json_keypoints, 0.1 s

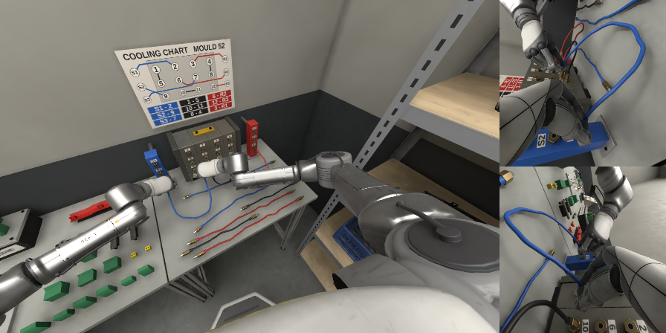R 699 20 110, 67 20 -72, -8 98 20, 0, tips 18 41 123, 19 62 124, 7 49 69, -11 46 61. L 693 194 82, 64 15 -75, -22 97 0, 0, tips 18 -40 122, 20 -61 124, 7 -49 68, -11 -47 60. Base. Camera 131 -25 712, 65 -22 -73, -32 -95 0
{"right": {"points": [619.2, -4.7, 196.0, 699.8, 9.9, 107.7, 698.2, 29.4, 111.7], "thumb": [18.0, 40.7, 122.9], "index": [18.7, 62.2, 124.2], "middle": [6.7, 48.7, 68.5], "ring": [-10.6, 45.9, 61.4]}, "left": {"points": [616.0, 176.5, 172.1, 691.2, 204.2, 82.2, 695.6, 184.7, 82.2], "thumb": [17.9, -40.2, 122.4], "index": [19.8, -61.2, 124.0], "middle": [6.8, -48.8, 68.1], "ring": [-10.7, -46.6, 60.5]}, "base": [0.0, 0.0, 0.000]}

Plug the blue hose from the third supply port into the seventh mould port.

{"right": {"points": [619.8, -4.6, 195.7, 700.3, 10.0, 107.4, 698.8, 29.5, 111.4], "thumb": [19.1, 47.0, 120.6], "index": [19.8, 56.0, 122.0], "middle": [6.6, 48.7, 68.7], "ring": [-10.7, 45.9, 61.5]}, "left": {"points": [620.1, 177.0, 172.0, 695.3, 204.7, 82.1, 699.7, 185.2, 82.1], "thumb": [19.9, -57.2, 115.4], "index": [22.3, -45.2, 115.0], "middle": [6.8, -48.0, 68.7], "ring": [-10.7, -46.6, 60.4]}}
